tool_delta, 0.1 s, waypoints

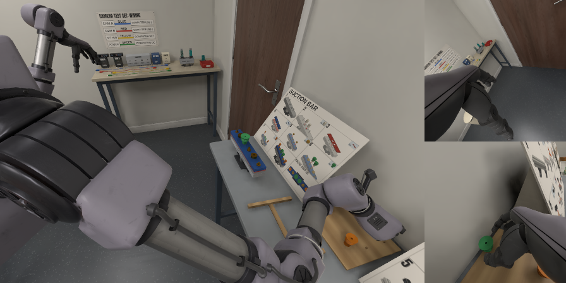R 513 550 320, 53 73 43, 54 10 -83, 32, tips 15 14 124, 23 79 125, 5 44 74, -11 40 66, -27 38 59. L -555 277 896, 0 100 0, -35 0 -94, 96, tips 15 12 123, 26 -105 124, 5 -106 125, -16 -106 122, -40 -102 103. Base. Camera 623, 0 62 79, 100 -1 0

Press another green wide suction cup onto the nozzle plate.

R498508508496501504499t501499500i500500500m500500500r500500500l500500499 L500500500500500500500 B500500500
